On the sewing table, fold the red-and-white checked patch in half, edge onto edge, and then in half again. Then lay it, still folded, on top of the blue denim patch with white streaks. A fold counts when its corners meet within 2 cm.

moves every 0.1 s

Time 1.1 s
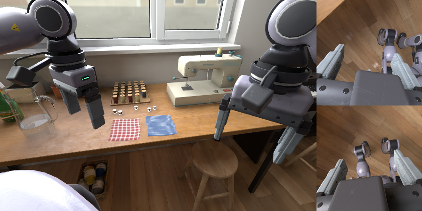C532 R543556303500600500583500444094e587532255 L453556326500600500583500444094e388520301

hold
hold
L500500502500499499500
L500501504499498498500
L500503507498496496500e498507500
L500504510497494495500e497509500
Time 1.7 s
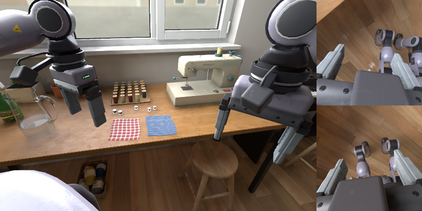C532 R543556303500600500583500444094e587532255 L453557328504600498585495447094e387522302

L499505513497493494500e497512501
L500507516496492493500e497515502
L500510519495491492500e498518504
L501512521495490491500e499520505
L502515523494489491500e499522506
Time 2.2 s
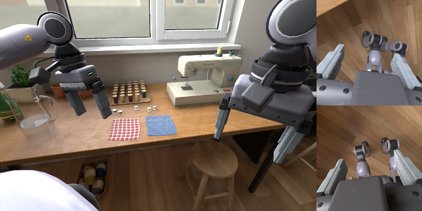C532 R543556303500600500583500444094e587532255 L453562337519598492590479463094e386530303

L503518524493489491500e502524508
L505522526493490491500e505524510
L506525526493490492500e507524511
Re500499499 L509527526492490494500e510523513
L512531526492491495500e513522516
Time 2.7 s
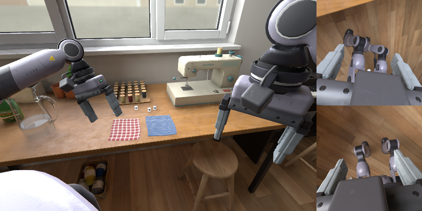C532 R543556303500600500583500444094e587532255 L457575351535592483591462484094e389543309

L516532526493492497500e516519517
L517535524493492499500e519517518
L519534523494493501500e522514519
L519534522495495502500e524511519
L519531521497496504500e525507519
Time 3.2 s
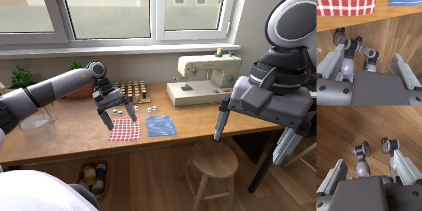C532 R543557303500600500583500444094e587532255 L466593363538590476592461499094e400552318

L518529521499496506500e526503519
L517526522500496508500e527499518
L514522522502497509500e527496517
L511517522503498509500e526493514
L508513522505498510500e525491513
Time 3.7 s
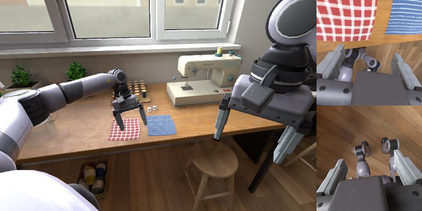C532 R543556303500600500583500444094e587532255 L473604375525595480597475504094e414551328

L505509523506498510500e523488511
L502505523507498510500e522488510
L500499523507498509500e520487508
L498497522507498509500e518487506
Re500501500 L497495520507498508500e515488505
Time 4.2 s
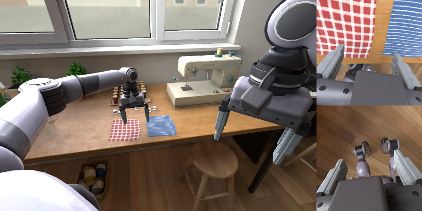C532 R543557303500600500583500444094e587532255 L474605387509599492600492506094e426545333

L497494518507498507500e512490504
Re499500500 L497493515506498506500e510491503
L497494511504499504500e508491502
L497495508503499503500e504495501
L499497504e503498501
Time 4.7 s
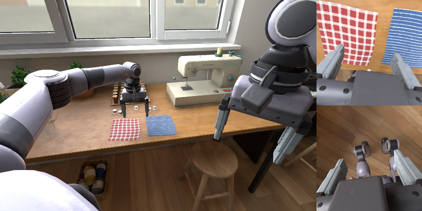C532 R543556303500600500583500444094e587532255 L472602393500600500600500508094e431540334

L500500501
hold
hold
hold
L500502500500500500460
L499505500500500500460
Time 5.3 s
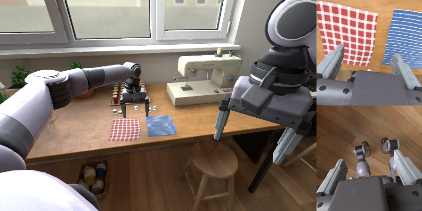C532 R543557303500600500583500444094e587532255 L472602393500600500600500508094e431540334

L498509499500500500460
L497513498500500500460
L498516497500500500479
L498516497
L498516497
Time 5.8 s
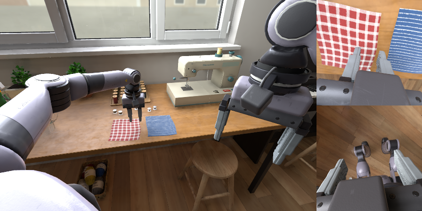C532 R543556303500600500583500444094e587532255 L471608392500600500600500508034e430543334

L498515498
L499513499
L499510499
L500507500
L500504500
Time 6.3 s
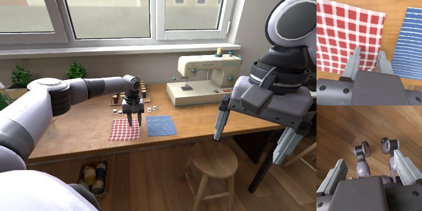C532 R543556303500600500583500444094e587532255 L471615391500600500600500508034e430546334

hold
hold
hold
L500501500
L500503500
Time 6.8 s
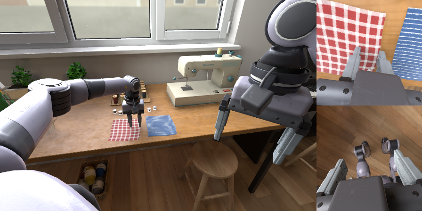C532 R543556303500600500583500444094e587532255 L471616391500600500600500508034e430546334

L500504500
L500504500
L500503500
L500503500
L501503500
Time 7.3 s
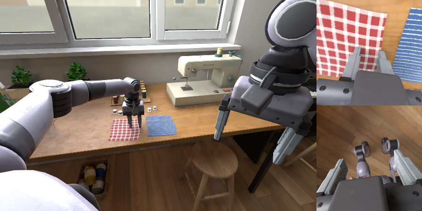C532 R543556303500600500583500444094e587532255 L471618391500600500600500508034e430547334

L501504500
L500504500
L500503500
L500503500
L500504500
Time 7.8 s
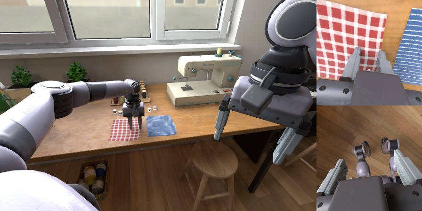C532 R543556303500600500583500444094e587532255 L471619391500600500600500508034e430547334

L500504500
L500500500
hold
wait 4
L500501500
L500502500
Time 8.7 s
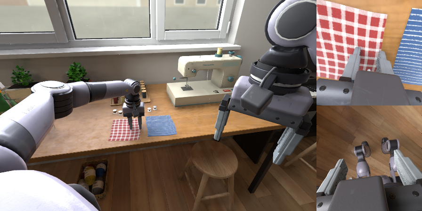C532 R543556303500600500583500444094e587532255 L471619391500600500600500508034e430547334

L500503500
hold
hold
L500504500
hold
L500503500500501501500
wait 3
L500504500500500500497
hold
hold
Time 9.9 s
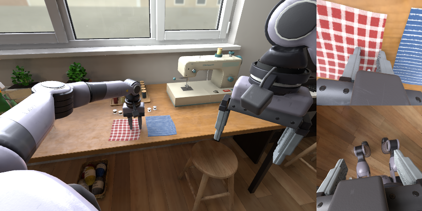C532 R543556303500600500583500444094e587532255 L471619392500600501600500507031e431548334

L499504500499500501497
hold
L499503499500500500497
hold
L499504500500499500497
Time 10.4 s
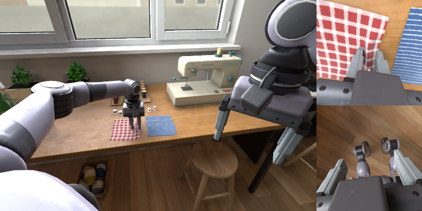C532 R543556303500600500583500444094e587532255 L471619391501600500600499507025e430547334

L499504500
L499504500500500501497
hold
L499504500499500501497
hold
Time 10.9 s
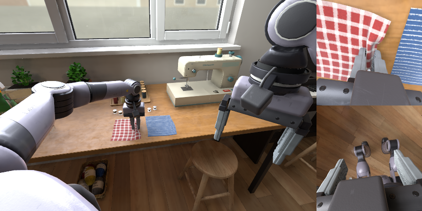C532 R543556303500600500583500444094e587532255 L471619392500600500600500507016e431548334

L499504500500500500497
hold
L498504499500500501497
hold
L499504500499500501497
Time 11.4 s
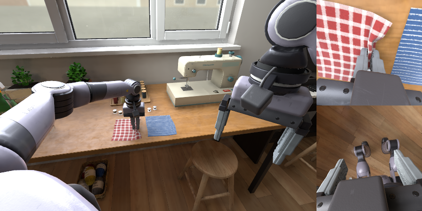C532 R543556303500600500583500444094e587532255 L471619392500600501600500507011e431548334

hold
L499504500500500500500
hold
hold
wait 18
L499502500500500500497
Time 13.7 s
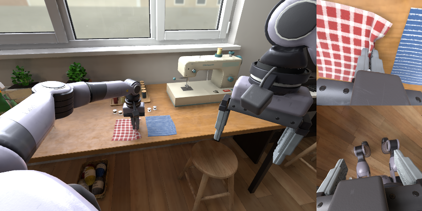C532 R543556303500600500583500444094e587532255 L471619392500600500600500507008e431548334

L498501500
L498500500500500499507
L498498500
L499496500500500498507
L499494500500500496500
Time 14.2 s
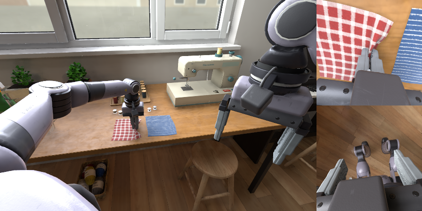C532 R543556303500600500583500444094e587532255 L470618391502600500600498507007e429547334

L498493500500500495507
L497492500500500494500
L497492500500500493507
L497492500501500492500
L495491500501500491500
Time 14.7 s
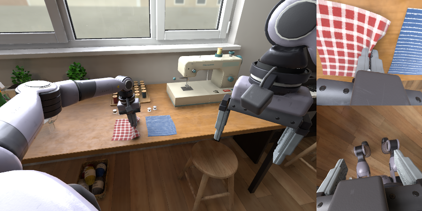C532 R543556303500600500583500444094e587532255 L469614391513599501599487507007e423546332

L495490499501500490500
L494491499501500488500
L494492499500500487500
L493493500500500487500
L493495499501500487500
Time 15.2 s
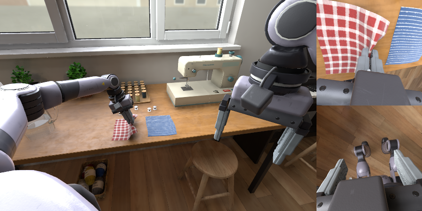C532 R543556303500600500583500444094e587532255 L466610391532595502595468507007e413547327

L492496499501500486500
L491497500501500486500
L490497500501500487500
L491498499501500488500
L492499499500500489500
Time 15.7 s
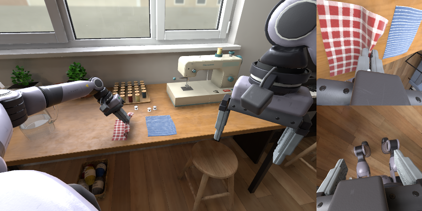C532 R543556303500600500583500444094e587532255 L462608391553584504584446506007e405548323

L492499500500500490500
L494500500501500491500
L494501500501500493500
L496503499500500495500
L497503500500500496500e499507498
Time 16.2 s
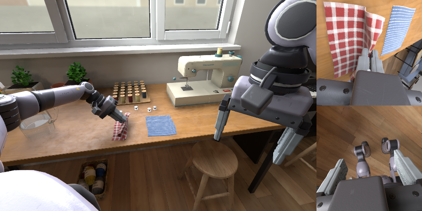C532 R543556303500600500583500444094e587532255 L458608390567574505574433506007e402550320

L497502500500500497500e498509497
L498501499500500498500e498507497
L499500500
hold
hold
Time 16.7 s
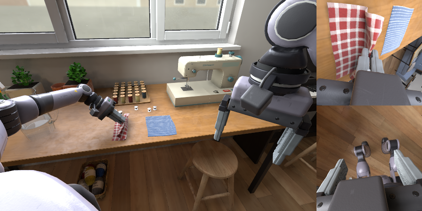C532 R543557303500600500583500444094e587532255 L457609390569572505572431505007e402553320

hold
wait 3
L499501500
L497502500e499505498
L496504499e499508498
L496505499e499509498
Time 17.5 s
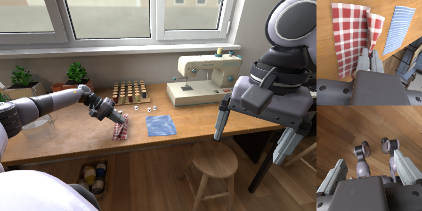C532 R543556303500600500583500444094e587532255 L456610390569572505572431506007e401555319

L496505500e500509498
L495506500e500509498
L495506500500500501500e501508498
L497506500
L498505499500500501500
